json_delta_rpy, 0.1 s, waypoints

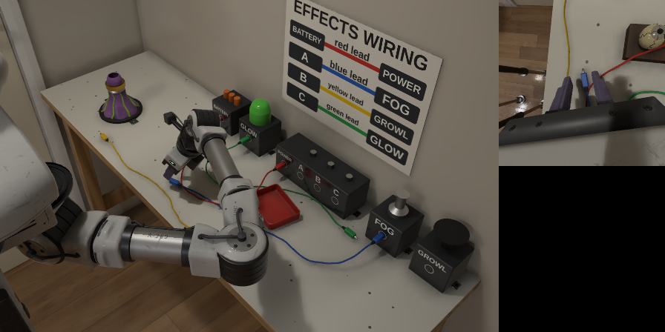R 596 156 53, -16 48 -86, 95 32 0, 34. Base. Camera 130 -705 923, 48 57 -67, 76 -65 -1

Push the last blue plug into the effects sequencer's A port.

{"arm": {"position": {"x": 0.0, "y": 0.0, "z": -4.5}, "rotation": {"roll": 0.0, "pitch": 0.0, "yaw": -0.1}}, "base": {"forward": -0.2, "left": 0.7, "turn_left": 0.0}}
